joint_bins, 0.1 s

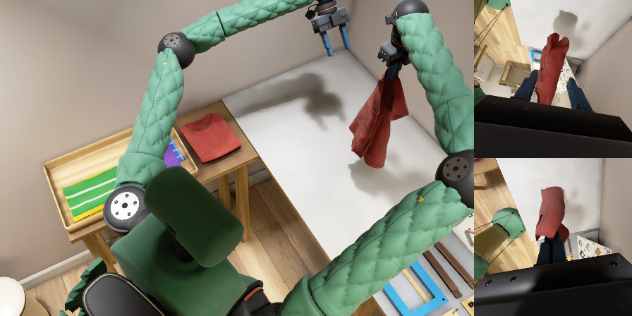R joints 132 19 -121 77 130 -86 -23, 858 -46 556, 0 0 -100, 94 -35 0, 3. L joints 102 35 -90 65 -43 90 -76, 934 182 464, -23 -63 -74, 94 -35 0, 55. Torso joints 696. Base. Camera -186 -426 1620, 41 40 -82, 67 -75 -4

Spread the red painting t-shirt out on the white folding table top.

128 128 128 128 128 128 128 9 128 128 128 128 128 128 128 129 128 128 128 128
